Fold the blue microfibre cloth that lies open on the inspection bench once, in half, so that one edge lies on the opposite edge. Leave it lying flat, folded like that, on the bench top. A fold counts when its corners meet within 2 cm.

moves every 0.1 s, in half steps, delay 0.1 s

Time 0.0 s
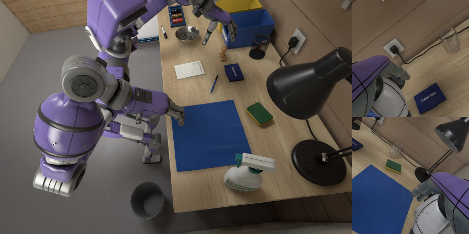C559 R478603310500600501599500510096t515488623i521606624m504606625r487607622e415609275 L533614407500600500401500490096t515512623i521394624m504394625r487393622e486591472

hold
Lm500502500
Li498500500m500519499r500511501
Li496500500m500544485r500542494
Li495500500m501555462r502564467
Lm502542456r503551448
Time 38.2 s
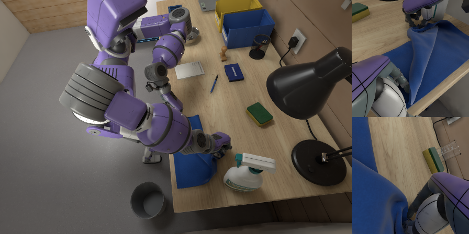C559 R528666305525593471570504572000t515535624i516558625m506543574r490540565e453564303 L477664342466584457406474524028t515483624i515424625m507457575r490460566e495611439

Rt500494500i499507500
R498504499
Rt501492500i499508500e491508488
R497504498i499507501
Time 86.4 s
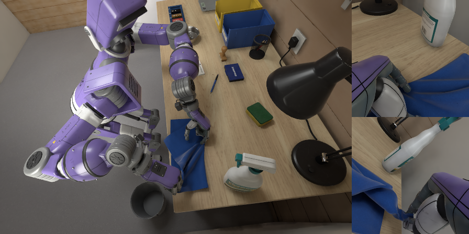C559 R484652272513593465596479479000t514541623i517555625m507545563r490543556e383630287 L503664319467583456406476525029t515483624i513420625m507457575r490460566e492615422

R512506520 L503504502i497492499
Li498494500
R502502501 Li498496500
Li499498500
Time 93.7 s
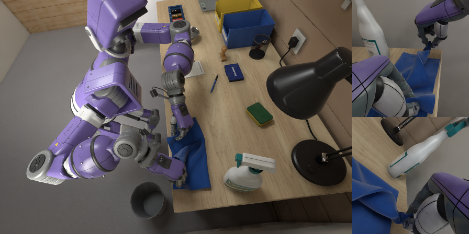C559 R487653277513593465596479479000t514541623i517555625m507545563r490543556e386630286 L486656322469590471439504579000t516462622i517444624m507455562r490457556e494618430

R521480512 L525468540500530500500e504468537
R527480514 L533468542500530500500e503470538
R533480516 L541470542500530500500t500488496e503488528
R537480514 L543474539500528500500e503500515
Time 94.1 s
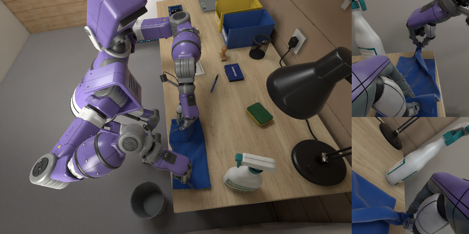C559 R492649279513593465596479479000t514541623i517555625m507545563r490543556e392629282 L491650330464591478456505590000t517462622i517444624m507455562r490457556e495613437

R539482515 L544478535500528500500e502506507
R537486514 L541484525500526500500e500500497
R534490512 L540490517500524500500i502512496e498498486
R528494507 L535494510500518500500e497494485
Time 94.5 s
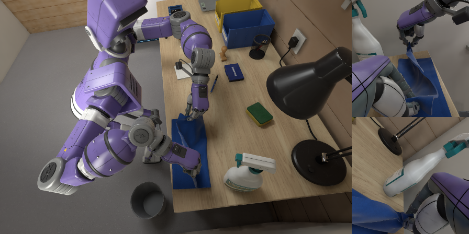C559 R500645282513593465596479479000t514541623i517555625m507545563r490543556e402626277 L500646337460590485474505596000t517462623i517444624m507455562r490457556e495613440

R522496505 L526496505502512501500e496494486
R512498504 L513498503
R506500502 Lt499487495i501512495
hold
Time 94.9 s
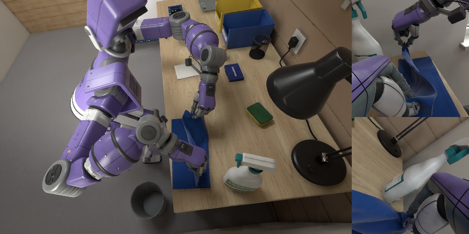C559 R504645283513593465596479479000t514541623i517555625m507545563r490543556e408625275 L504645338459590488481504598000t517462623i517445624m507455562r490457556e495612436

hold
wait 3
R496498492
R495496483
R493494479
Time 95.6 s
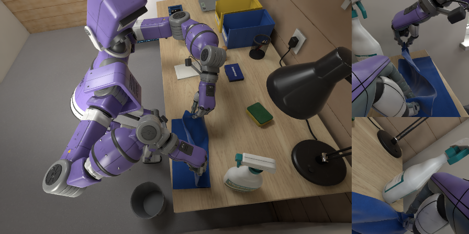C559 R504644283513593465596479479000t514541623i517555625m507545563r490543556e408625275 L504645338459590488481504598000t517462623i516445624m507455562r490457556e495612436

R493494479
R492496481
R494498485
R497498490
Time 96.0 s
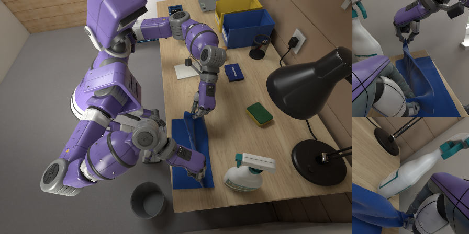C559 R502643279513593465596479479000t514541623i517555625m507545563r490543556e405625276 L504645338459590488481504598000t517462623i516445624m507455562r490457556e495612436

hold
hold
hold
hold
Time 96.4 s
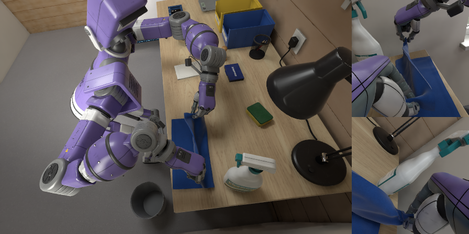C559 R502643277513593465596479479000t514541623i517555625m507545563r490543556e404626276 L504645338459590488481504598000t517462623i516445624m507455562r490457556e495612436

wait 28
R498500496 L499500504
R497500490 L497500510
R498500486 L497500513
R500500487 L499500512
L497500508
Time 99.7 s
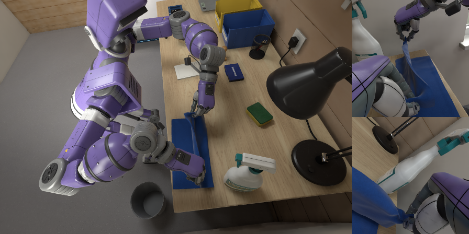C559 R501643276513593465596479480000t514541623i517555625m507545563r490543556e404626277 L504645340459590488481504598000t517462623i516444624m507455562r490457556e495612438

R498500496500500500500
L500500503t500488496
R500500497
hold
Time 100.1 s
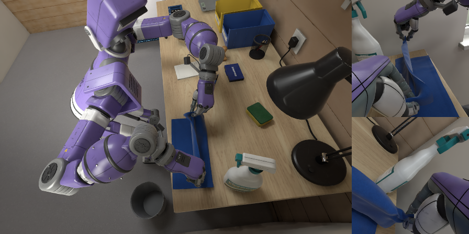C559 R501643275513593466596479480000t514541623i517555625m507545563r490543556e403626277 L503645340459590488481504598000t516461623i516443624m507455562r490457556e495612439

L500502503
R501500493 L499504507t500488495
R501502486 L500506513
R501502483 L499506517
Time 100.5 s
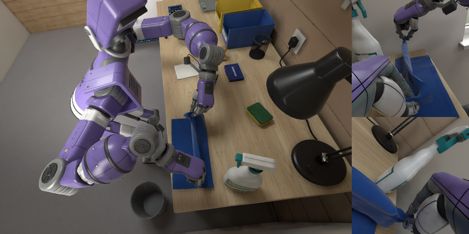C559 R502643275513593466596479480000t514541623i517555625m507545563r490543556e403626277 L503645341459590488481504598000t516460623i516442624m507455563r490457556e495613440

R501502483 L499506517i503515495
hold
Lt501491497i503517494
L501502506i502519493
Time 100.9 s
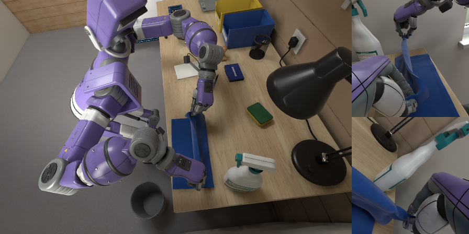C559 R502644273513593466596479480000t515541623i517555624m507545563r490543556e403626277 L503646343459590488481505598000t515456621i517439626m507455563r490457556e496613442

hold
hold
Li503520493
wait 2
Lt502493497
hold
Lt502489496i504523491
L501502506t503483492i505529487
L499504507t503483492i506530486
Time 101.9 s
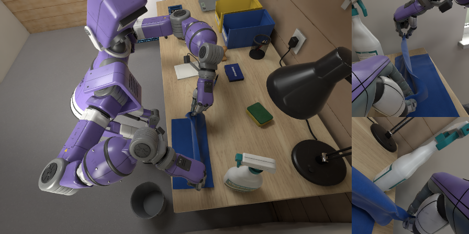C559 R502644273513593466596479480000t515541623i517555624m507545563r490543556e403626277 L503646343459590488481505598000t515455621i515439626m507455562r490457556e496613442

Lt504483492i506531486
hold
hold
R501500488 L501502508t503483492
R501500483 L500504513
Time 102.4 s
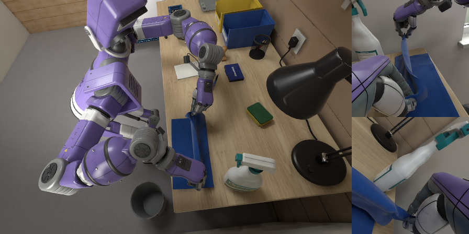C559 R502644273513593466596479480000t515541623i517555624m507545563r490543556e403626277 L503646343459590488481505598000t515454621i515439626m507455562r490457556e496614443

R501500483 L502504514
R499500482 L500504513t504483491i506532485
Rt504529486 L500504513
Li506534485
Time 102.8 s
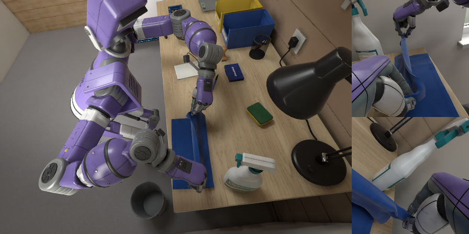C559 R502644271513593466596480480000t515540623i517554624m507545563r490543556e403626277 L503646344459590487481505598000t515451620i516437627m507455562r490457556e496614444

L503504510
Lt503486493
Li506536484
hold
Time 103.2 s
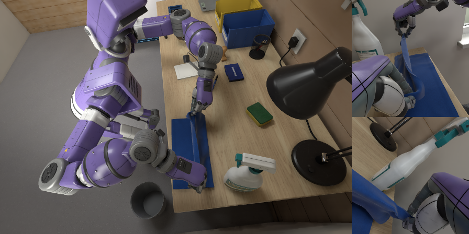C559 R502644271513593466596480480000t515540623i517554624m507545563r490543556e403626277 L503647345459590487481505598000t515450620i516435627m507455562r490457556e496614445

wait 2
R498500499 L503500500
R497500508 L503498490
R498500516 L504498482
R497498520 L503498480
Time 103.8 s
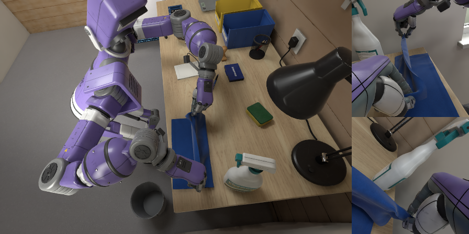C559 R502644272513593466596479480000t515540623i517554624m507545563r490543556e403626277 L503646344459590487481505598000t514450620i515436627m507455562r490457556e496614443

R497498523 L502500481
R499500524i506471484 L502500481
R499500517
L501500496498500499500
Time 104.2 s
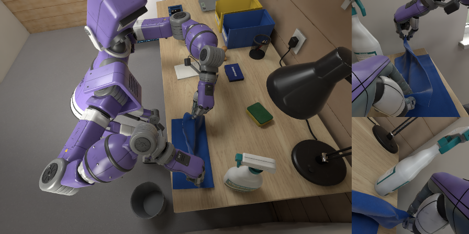C559 R501644277513593465596479479000t515541623i517555625m507545563r490543556e403626277 L503646340459590488481504598000t515451620i515438627m507455562r490457556e495614438

hold
hold
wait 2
L498500499
Lt503489495i506529488
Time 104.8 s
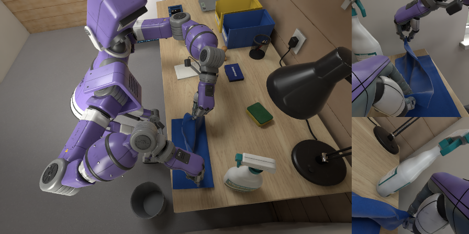C559 R501644277513593465596479479000t515541623i516555625m507545563r490543556e404626277 L503646339459590488481505598000t515451620i515438627m507455562r490457556e495614438

Lt503492497i505526490
L498500499t502494498i504524491
Lt502495499i504522492
Lt502496499i504521493
Lt502496499i504520493
Lt501496499i503518494
Lt501497499
hold
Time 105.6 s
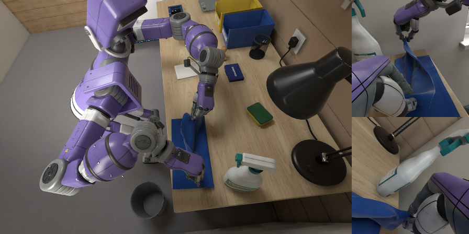C559 R501644277513593466596479479000t515541623i516555625m507545563r490543556e404626277 L503646339459590488481505598000t516454621i516439627m507455562r490457556e495614438

hold
Li502517494
Li502516494
hold
hold
hold
Lt501496499
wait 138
R488504499 L492504501
R478508495e471500511 L482510504e501494511
R468514495 L472516506500502500500
R464520494 L471520505500504500500
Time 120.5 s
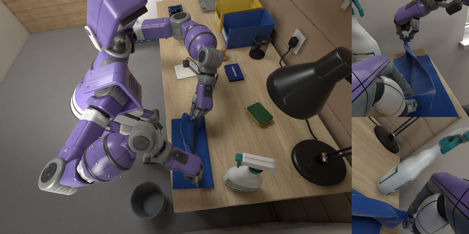C559 R499645277513593466596479480000t515540623i516555625m507545563r490543556e401627278 L501647339459590488481505598000t515456622i516440626m507455562r490457556e495614439

R461530495 L469528504500504500500
R459536493 L469534501500504500500
R462540496 L470534502500506500500
R467542497 L474536500
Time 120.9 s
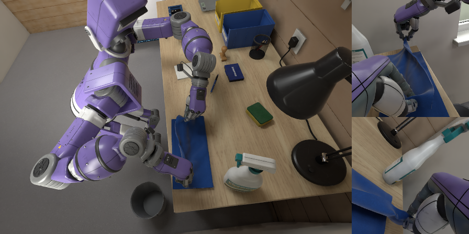C559 R491650276513593465596479479000t515540623i516555625m507545563r490543556e391629282 L495653340459591489484505599000t515456622i516440626m507455562r490457556e496616441

R474540497502500501500 L479534501
R480536497502500504500 L484528500500502500500
R486532499 L489522501
R490524500 L493516499
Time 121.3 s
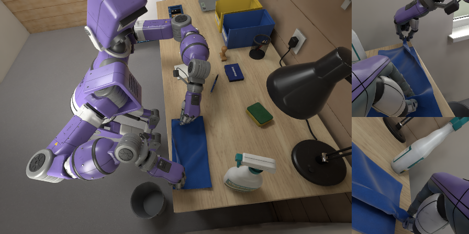C559 R486658275512593466596480479000t515540623i516555625m507545563r490543556e384631287 L491659340459591490486504599000t516456622i516440626m507455562r490457556e496619442

R494514501 L497510500
L500504500
hold
hold
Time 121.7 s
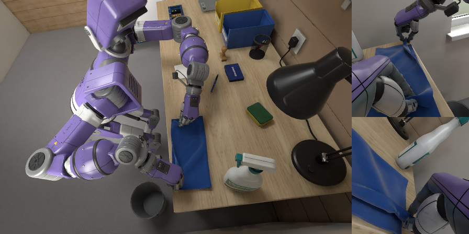C559 R484662275511593466596481479000t515540623i516555625m507545563r490543556e382632289 L490662340459591490486505599000t516456622i516440626m507455562r490457556e496621442

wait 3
L500502500
Lt500499499i501511496m500500502r500501502e500492500
L499502504t500509501i500501498m499501507r500502506
L499500507t499509502i499500499m499500507r500501507
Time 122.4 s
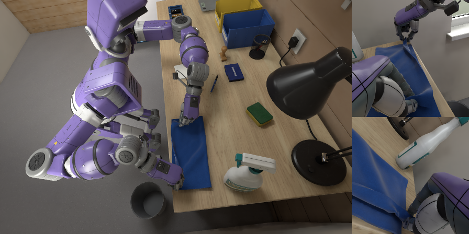C559 R484662275511593466596481479000t515540623i516555625m507545563r490543556e382632288 L490662340459591490487504599000t515457622i516441626m507455564r490458557e496620442

L500496510t500514502i499493500m500501509r500500507
L500490510t500509501i499495500r500501505
L501478508t500510501i499491500
L501468506t500509500i499491500
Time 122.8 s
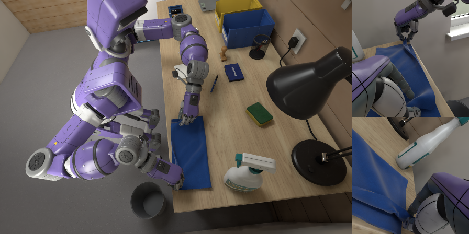C559 R484662275511593466596481479000t515540623i516555625m507545563r490543556e382632288 L490661342459591490487505599009t515471624i515436625m507457573r490459565e496619444

L505458507
L507454508i500496500
L506468505
hold
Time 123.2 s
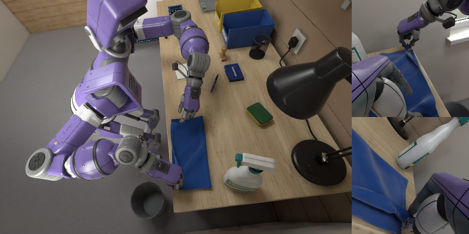C559 R484662275511593466596481479000t515540623i516555625m507545563r490543556e382632288 L491652343459591490486505599021t515479624i515428625m507457574r490460566e496616445

hold
hold
hold
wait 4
L500504503488500499500t500502500i500498500
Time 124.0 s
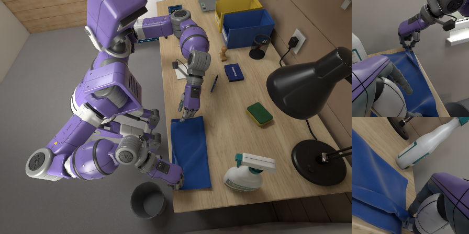C559 R484662275511593466596481479000t515540623i516555625m507545563r490543556e382632288 L491652343459591490487505599022t515479624i515428625m507457574r490460566e496615445

L503510505474500497500
L505516509467498497500e501550547
L507520511465500496500e497556549
L504524508465500496500
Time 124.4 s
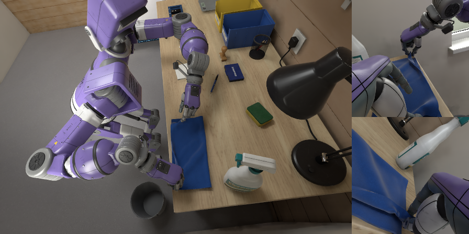C559 R484662275511593466596481479000t515540623i516555625m507545563r490543556e382632288 L492654344461588475486522597024t515480624i515426625m507457574r490460566e496621451

L503528505467500497500
L503532505467500497500
L503528502468500495500
L501524496480500497500
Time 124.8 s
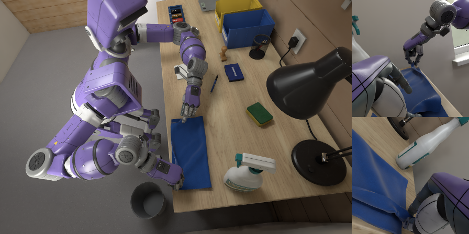C559 R484662275511593466596481479000t515540623i516555625m507545563r490543556e382632288 L492659344464581454488544589024t515481624i515426625m507457574r490460566e494636459

L500518490
L501512486
L501506483
L502502484
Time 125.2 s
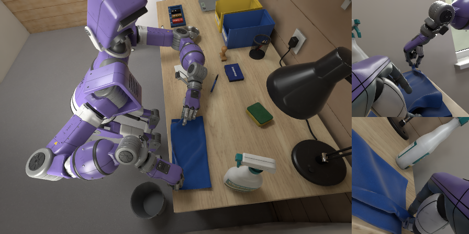C559 R484662275511593466596481479000t515540623i516555625m507545563r490543556e382632288 L493662342465579449488550586024t515481624i515426625m507457574r490460566e492645459

L502500484
L500496487
L500492490
L501488493
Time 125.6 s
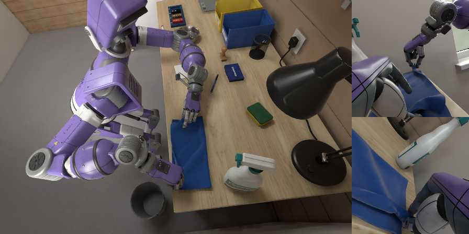C559 R484662275511593466596481479000t515540623i516555625m507545563r490543556e382632288 L493662339464579450488550586024t515481624i515426625m507457574r490460566e492645456

L502484494
L502480494
L501480496
L500488497
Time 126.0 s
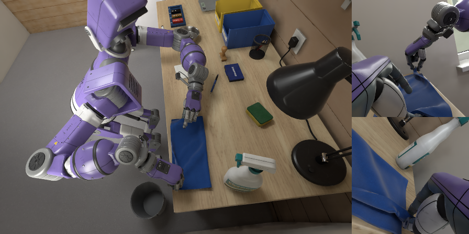C559 R484662275511593466596481479000t515540623i516555625m507545563r490543556e382632288 L493659338465579450488550586024t515481624i515426625m507457574r490460566e493643454

hold
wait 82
L499502502t500497500i500503500
Lt500496500i500504500
L499504504502500501500t500498500i500502500
